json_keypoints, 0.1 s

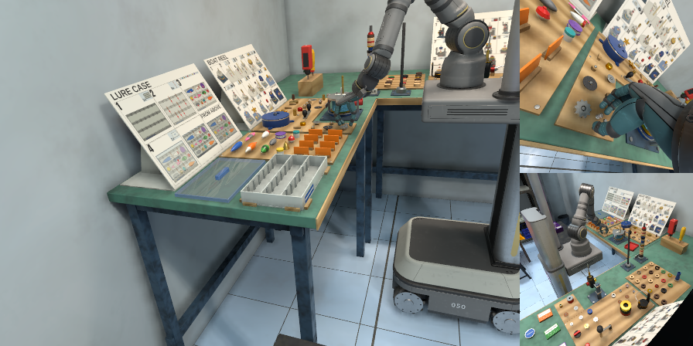R 412 212 823, 0 -1 -100, 94 -35 0, 24, tips 13 21 104, 20 59 105, 5 56 105. Base. Camera 167 1428 1223, 40 -82 -42, -91 -39 -11
{"arm": {"points": [412.0, 213.1, 942.9, 391.3, 219.6, 822.8, 432.3, 204.5, 822.9], "thumb": [12.6, 20.9, 104.2], "index": [20.1, 58.7, 105.1], "middle": [5.0, 55.9, 104.9]}, "base": [0.0, 0.0, 0.000]}

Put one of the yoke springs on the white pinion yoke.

{"arm": {"points": [412.5, 212.6, 941.0, 394.1, 218.4, 820.9, 430.7, 204.9, 821.0], "thumb": [12.6, 24.9, 103.7], "index": [20.1, 56.1, 105.2], "middle": [5.0, 55.6, 104.8]}, "base": [0.1, -0.2, 0.000]}
